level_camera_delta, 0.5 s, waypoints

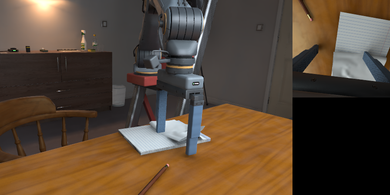R 79 244 569, -1 100 1, -45 -1 89, 128. Camera 264, 1 24 97, 100 -3 0

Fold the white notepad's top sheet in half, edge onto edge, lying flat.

R493487488498500500499
